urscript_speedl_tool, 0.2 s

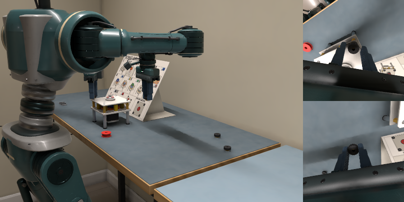R -16 308 1313, 0 100 0, -55 0 84, 23. L -261 329 1435, 0 100 -1, 12 0 99, 36. Base. Camera 455, 0 24 97, 100 0 0

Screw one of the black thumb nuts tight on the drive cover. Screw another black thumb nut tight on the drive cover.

speedl(in_tool([0.000, 0.000, 0.000, 0.00, 0.00, 0.00]), a=5) # right
rq_move(228) # right
speedl(in_tool([0.002, 0.000, 0.000, 0.00, 0.00, 0.00]), a=5) # left
rq_move(179) # left
set_base([0.000, 0.000, 0.00])
